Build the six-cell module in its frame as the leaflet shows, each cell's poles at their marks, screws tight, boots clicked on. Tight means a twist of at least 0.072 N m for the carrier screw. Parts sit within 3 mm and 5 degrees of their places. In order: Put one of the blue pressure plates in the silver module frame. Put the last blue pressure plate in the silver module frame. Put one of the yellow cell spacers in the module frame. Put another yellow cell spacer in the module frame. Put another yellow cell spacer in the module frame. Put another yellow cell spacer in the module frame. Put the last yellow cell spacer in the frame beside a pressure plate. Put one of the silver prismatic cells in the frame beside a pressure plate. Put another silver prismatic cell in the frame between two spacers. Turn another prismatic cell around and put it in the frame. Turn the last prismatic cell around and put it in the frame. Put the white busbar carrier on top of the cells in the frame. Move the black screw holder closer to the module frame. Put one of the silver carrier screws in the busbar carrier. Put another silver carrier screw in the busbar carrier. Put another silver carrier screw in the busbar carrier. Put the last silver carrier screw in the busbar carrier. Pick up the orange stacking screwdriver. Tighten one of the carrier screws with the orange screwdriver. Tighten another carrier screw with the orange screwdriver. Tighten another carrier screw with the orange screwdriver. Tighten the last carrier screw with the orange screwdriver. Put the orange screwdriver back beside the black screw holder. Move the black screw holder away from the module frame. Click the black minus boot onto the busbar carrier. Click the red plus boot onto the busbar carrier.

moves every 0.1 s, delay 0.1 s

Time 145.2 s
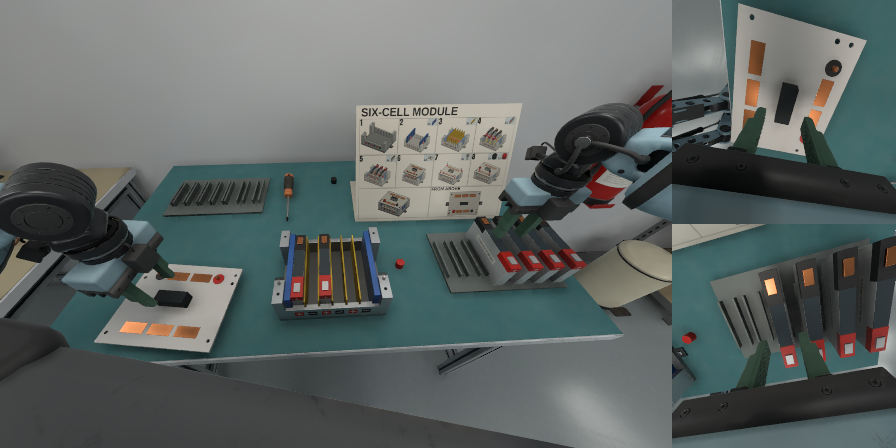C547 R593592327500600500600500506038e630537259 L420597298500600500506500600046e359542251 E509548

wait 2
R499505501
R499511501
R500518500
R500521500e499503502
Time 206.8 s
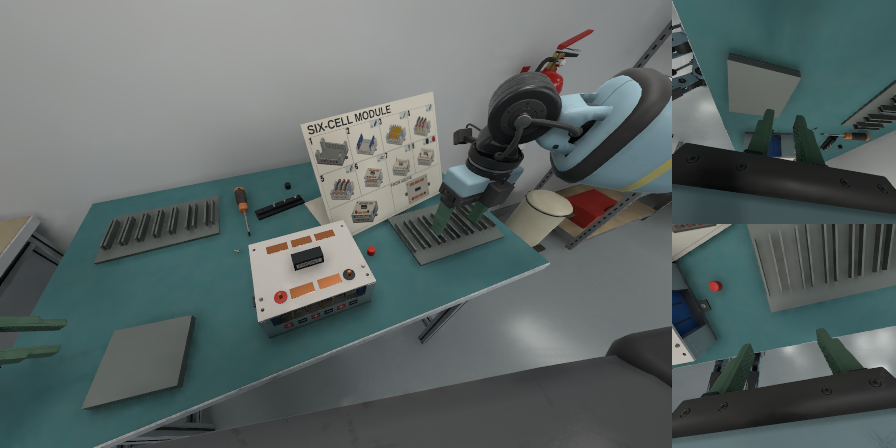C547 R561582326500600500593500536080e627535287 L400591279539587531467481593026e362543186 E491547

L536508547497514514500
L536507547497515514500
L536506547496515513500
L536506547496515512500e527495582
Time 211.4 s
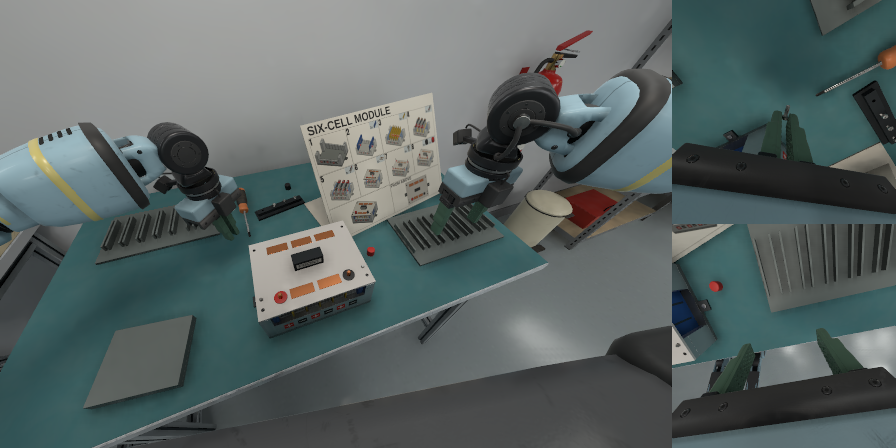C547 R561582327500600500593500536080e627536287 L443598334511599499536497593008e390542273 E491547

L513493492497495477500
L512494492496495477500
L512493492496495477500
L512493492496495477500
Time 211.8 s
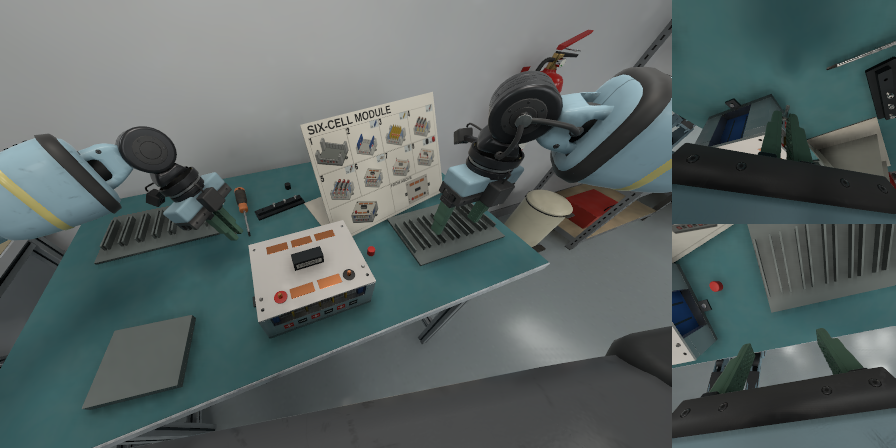C547 R561582326500600500593500536080e627535287 L448594331543590496527491596008e383548267 E491547

L512492492495495477500
L512491492494496477500
L511491492494496478500e493515488
L511492492494496478500
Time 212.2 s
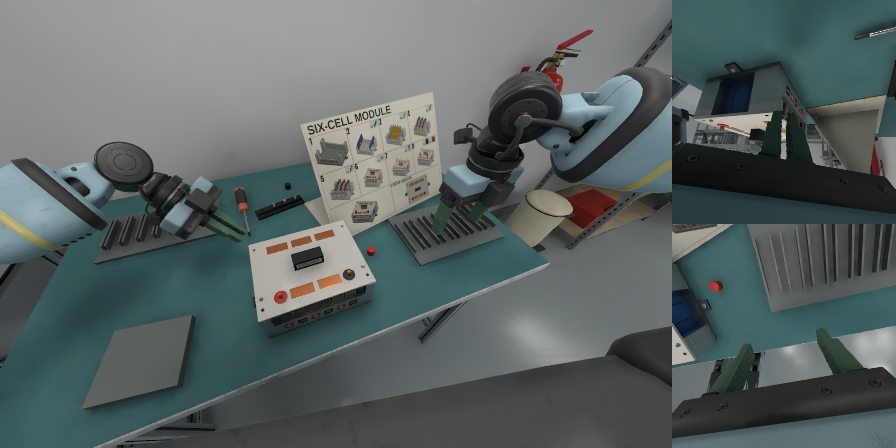C547 R561582326500600500593500536080e627535287 L453590327571570495517490598008e379556261 E491547

L510491492494497478500
L510491492494498478500
L509490493494498478500
L508492493494498479500
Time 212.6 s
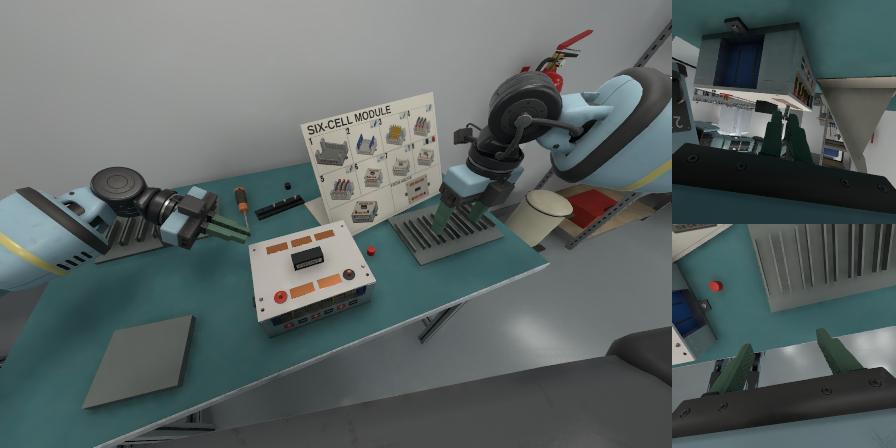C547 R561582326500600500593500536080e627535287 L458586324590542493510495599008e377564256 E491547

L506497494495498484500
L505503496497499489500e505520494
L503508498498500494500e507519496
L501511499e506514498
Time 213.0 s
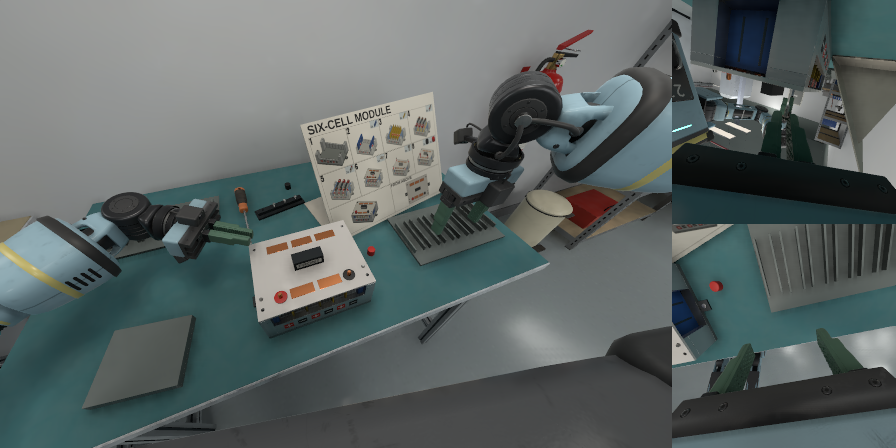C547 R561582326500600500593500536080e627535287 L460585321598518493507499600008e378573253 E491547

L500508499
L500503500
hold
hold
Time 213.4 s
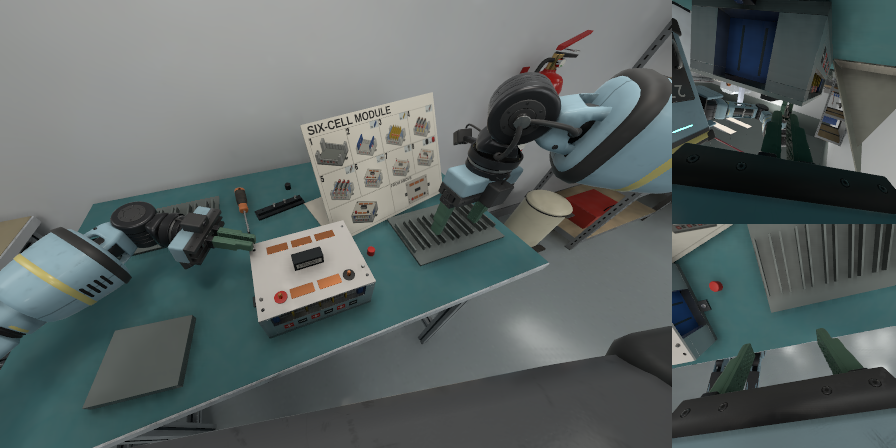C547 R561582326500600500593500536080e627536287 L461588321598516493507500600008e380577252 E491547

L500501499
L500502499
L500503500
L500503500
L500504500
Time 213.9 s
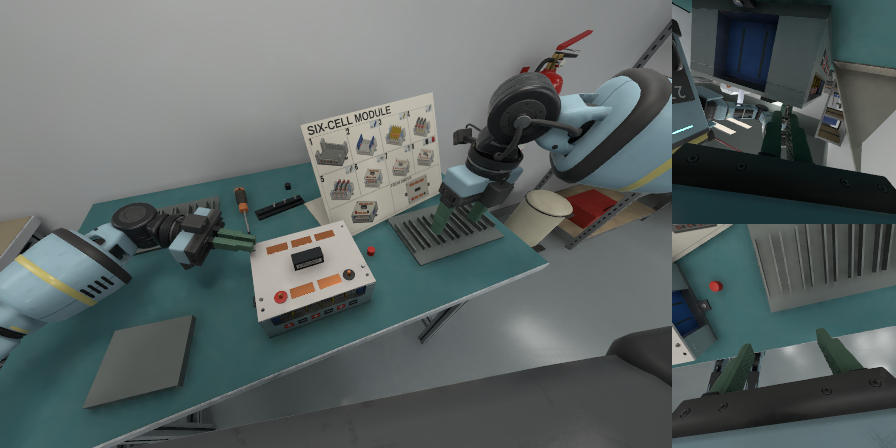C547 R561582326500600500593500536080e627536287 L461589321598516493507500600008e380577252 E491547

L500504500
hold
hold
hold
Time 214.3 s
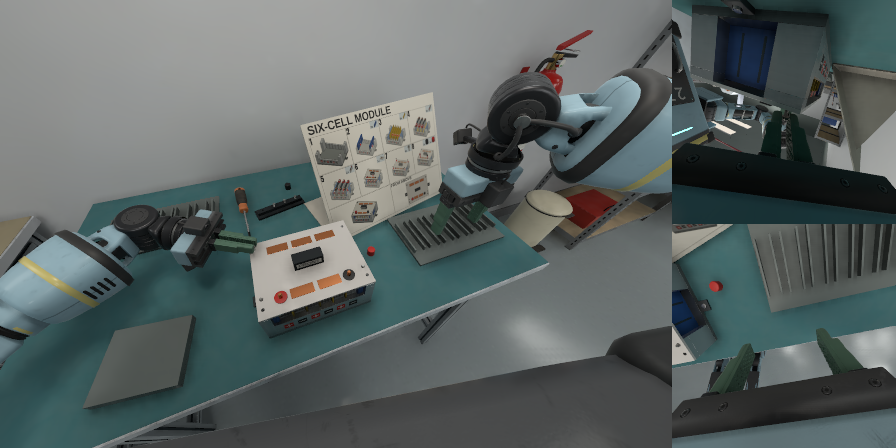C547 R561582326500600500593500536080e627536287 L461590321598516493507500600008e380578252 E491547

L500501500
L500503500
L500504500
L500504500
hold
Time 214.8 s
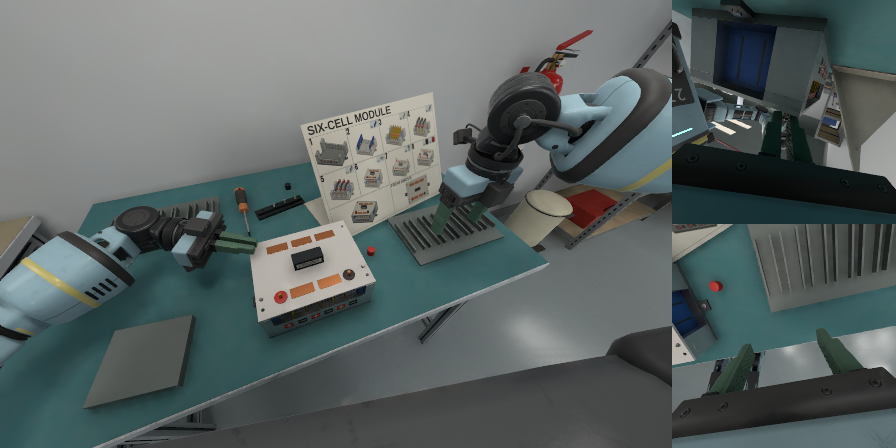C547 R561582326500600500593500536080e627536287 L461591321598516493507500600008e381578252 E491547

hold
L500500500500500500510
L500500500500500500509
hold
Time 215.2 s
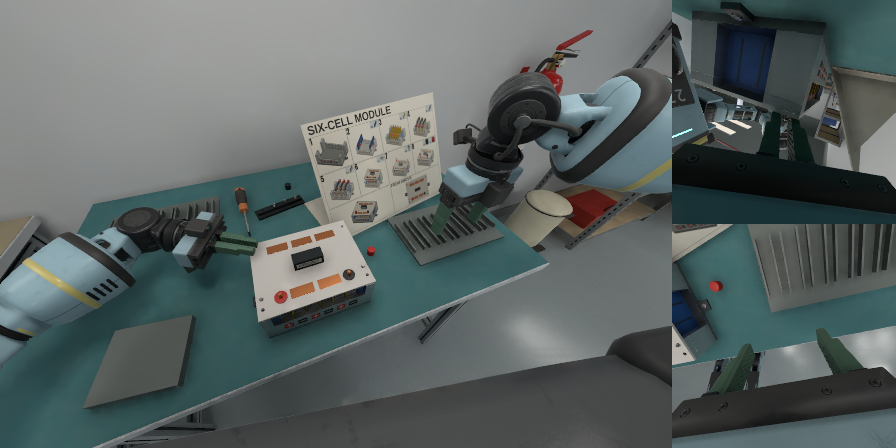C547 R561582326500600500593500536080e627536287 L460592321598516493507500600017e381578252 E491547

hold
hold
L500494500
L500487500501500500500
L498482502505500502500
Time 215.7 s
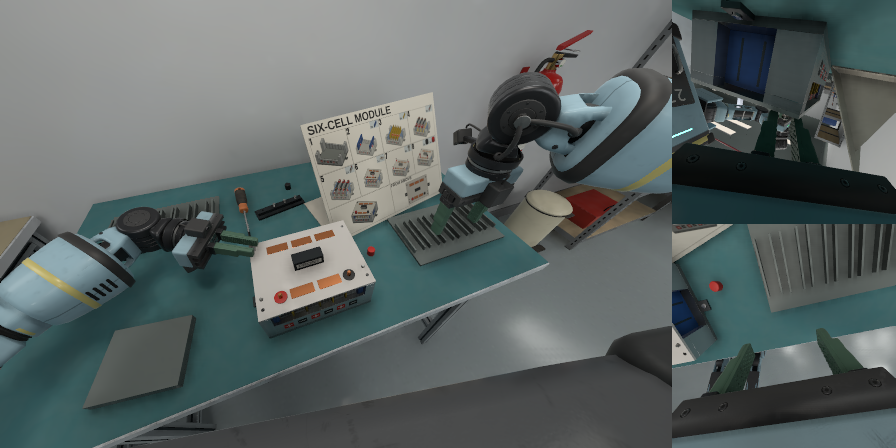C547 R561582326500600500593500536080e627536287 L461591321598516493507500600017e380578252 E491547

L495483504509501505500
L490492508517502510500
L486502512526504514500
L484507514530507517500e498485507
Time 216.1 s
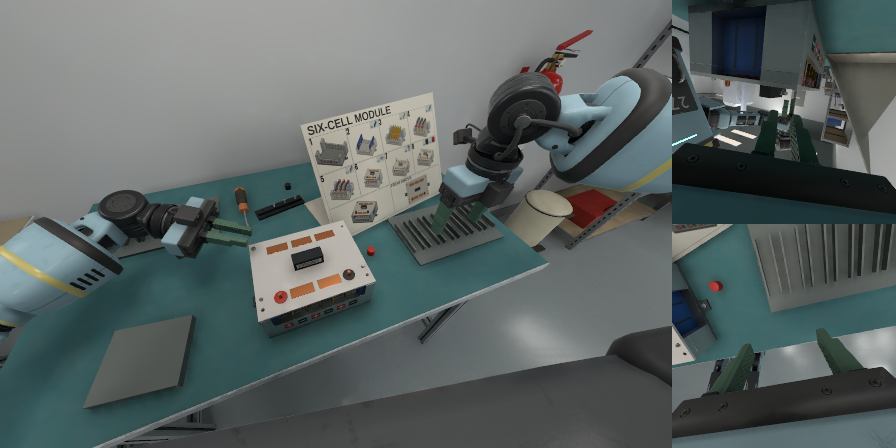C547 R561582326500600500593500536080e627536287 L458585323597525495509486599017e379574253 E491547

L483509515531509519500e499485508
L481510515531512520500e500485508
L481510515530514521500
L480509516528516521500
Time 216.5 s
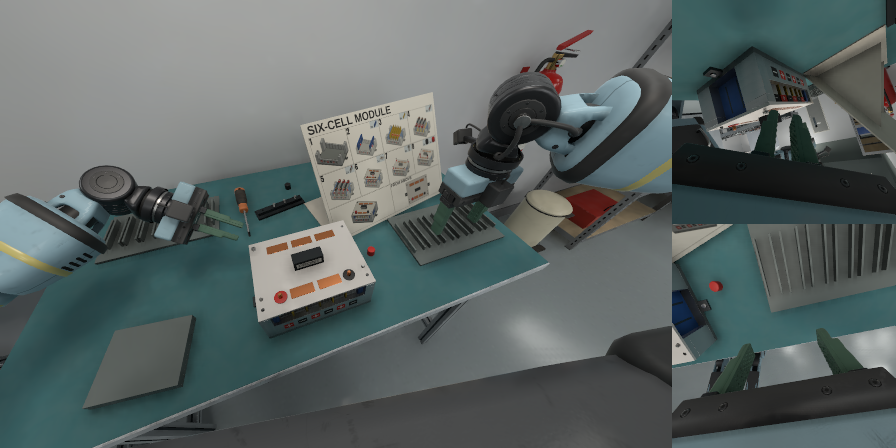C547 R561582326500600500593500536080e627536287 L451589329585552501531448580017e378567256 E491547

L480509516526517522500
L480508515525519522500
L480508514523521522500
L480508515521523524500
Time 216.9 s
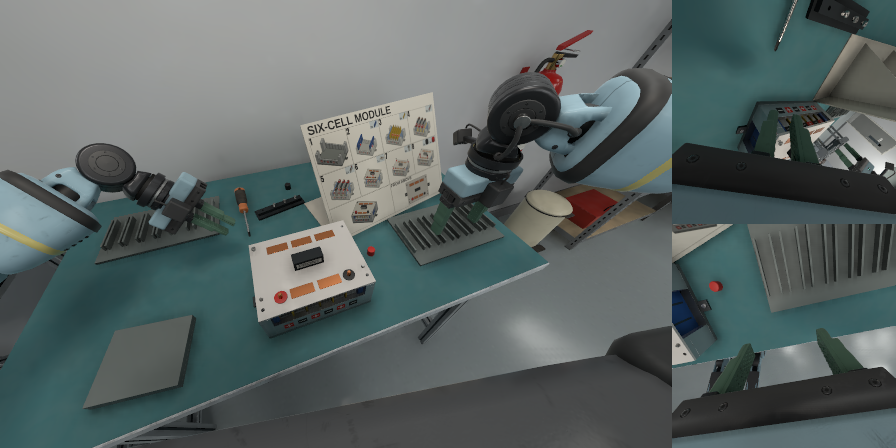C547 R561582326500600500593500536080e627536287 L442593336565576508567439543017e380562260 E491547

L479507515519524524500e506485512
L479507515516525524500e506485511
L479506514514526524500
L480506514511526524500
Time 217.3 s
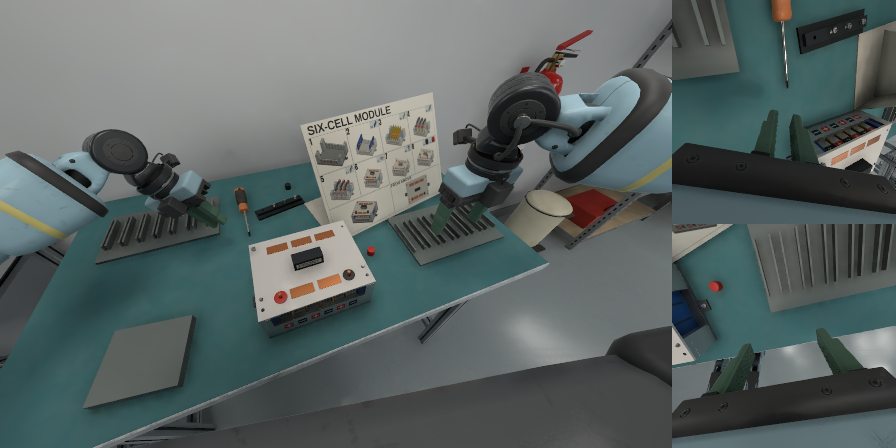C547 R561582326500600500593500536080e627536287 L433596342538592513593462498017e382557264 E491547

L481505513509524523500
L487504510506518517500
L492502506503511511500
L496501503501505505500
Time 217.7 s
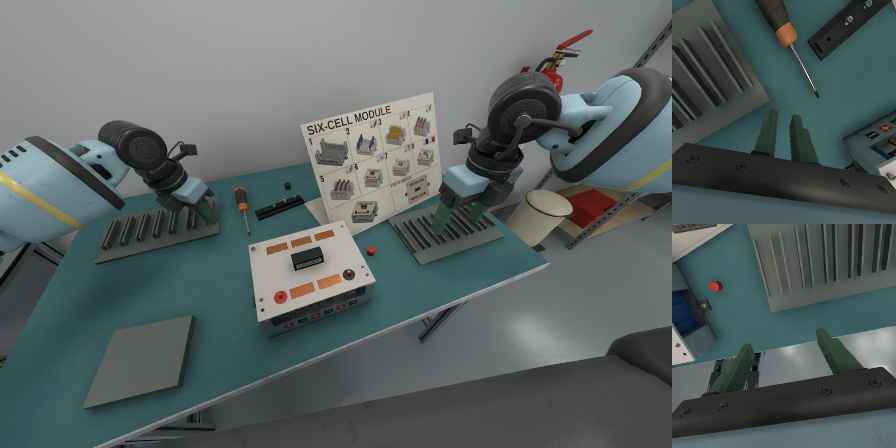C547 R561582326500600500593500536080e627536287 L425598348512598518592496462017e385553268 E491547

L498500501
hold
hold
L500493500
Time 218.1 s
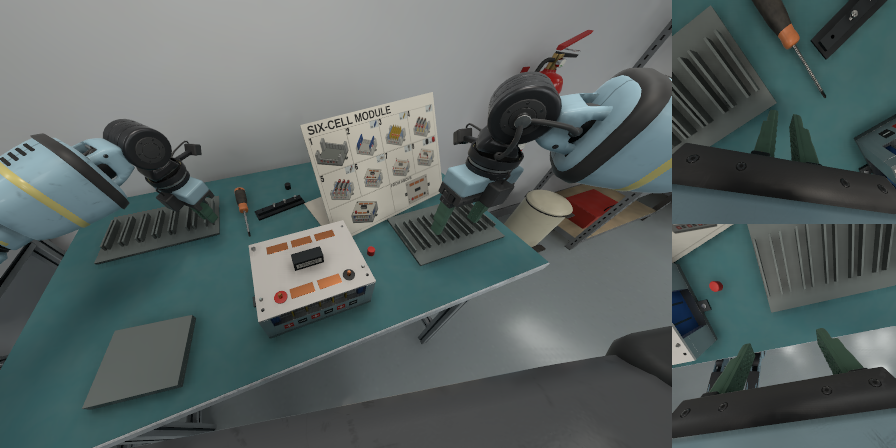C547 R561582326500600500593500536080e627536287 L424598349508598518591500458017e386553269 E491547

L500484500
L500473500
L501466500e501482503
L501470500
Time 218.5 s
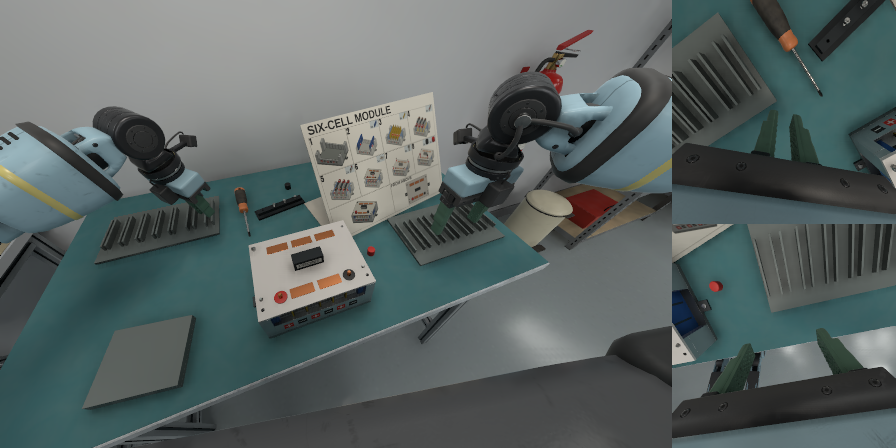C547 R561582326500600500593500536080e627536287 L424591348509598518591500458017e386550269 E491547

L500481500
L500491500
hold
hold
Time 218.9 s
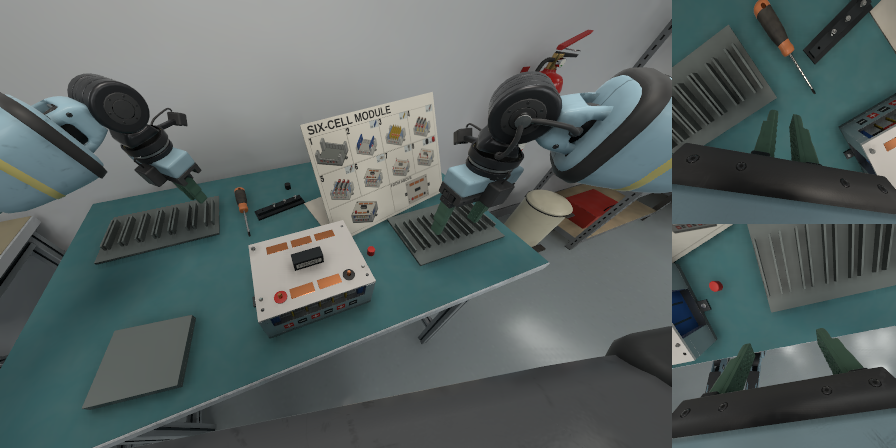C547 R561582326500600500593500536080e627535287 L424582348509598518591500458017e386545270 E491547

hold
B500502497
B501506490
B501512480
B502519469
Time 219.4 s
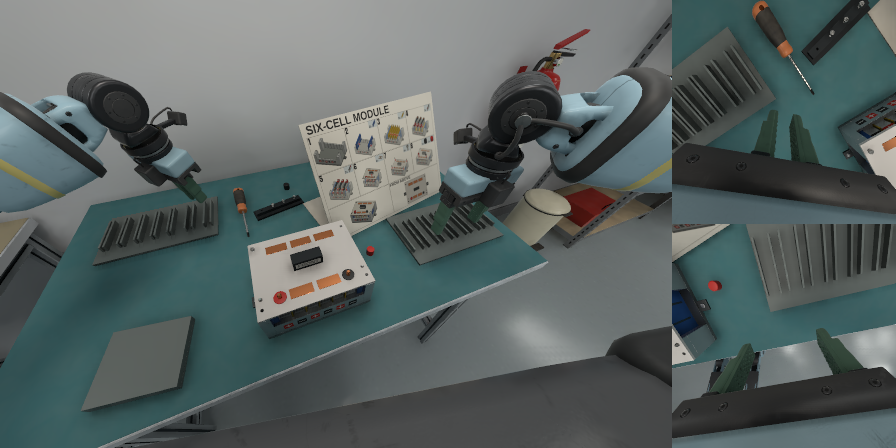C547 R561582326500600500593500536080e626536287 L424582348508598518591500458017e386545270 E491547

B503525460
B503529453
B503532449
B504533446
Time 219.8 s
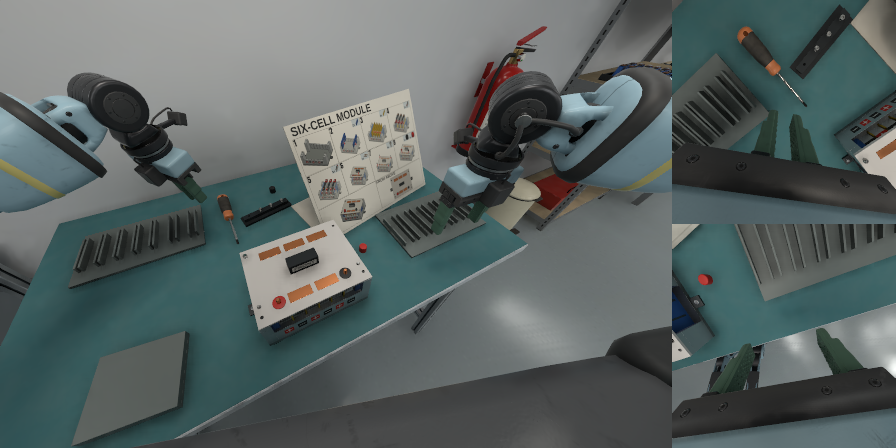C547 R561582326500600500593500536080e627535286 L424582348509598518591500458017e386545270 E491547

B505533446
B504532447
B503530452
B503526458
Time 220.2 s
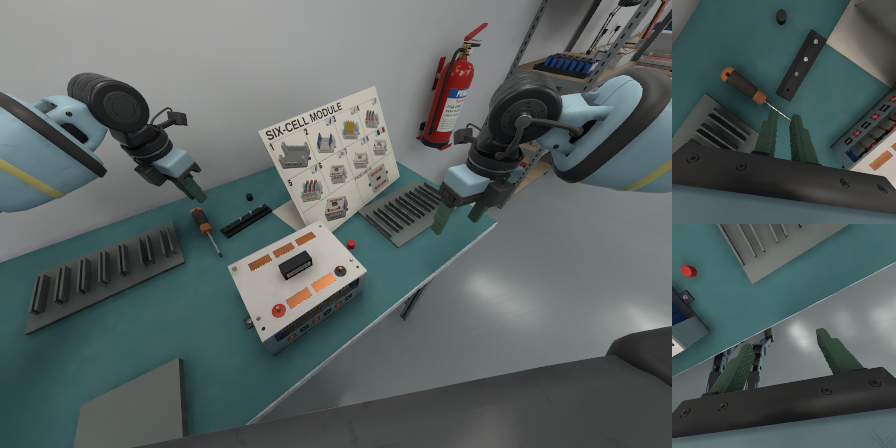C547 R561582326500600500593500536080e627535286 L424582348509598518591500458017e387545270 E491547

B503521466
B502515475
B501508485
hold
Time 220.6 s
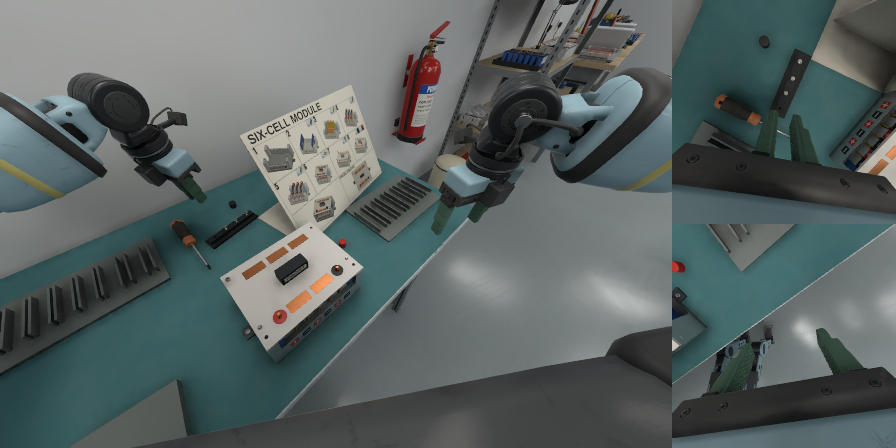C547 R561582326500600500593500536080e627535286 L424582348509598518591500458017e387545270 E491547

hold
hold
hold
hold
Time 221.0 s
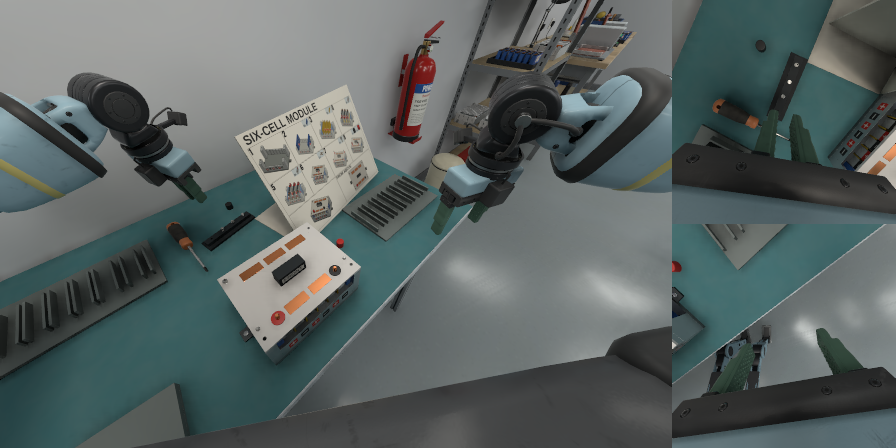C547 R561582326500600500593500536080e626535287 L424582348508598518591500458017e386545270 E491547

hold
hold
L502504503
L504509507
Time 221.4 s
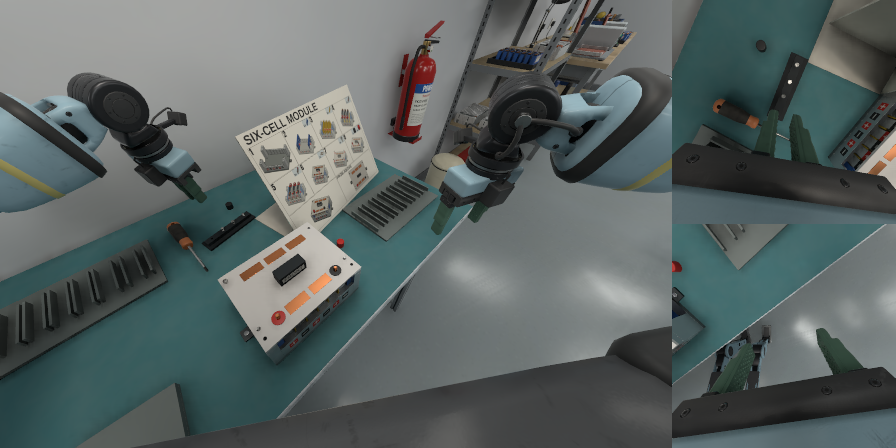C547 R561582326500600500593500536080e627535287 L424583349509598518591500458017e387545271 E491547

L508516511
L510520514
L511521515500501500500
L510522516
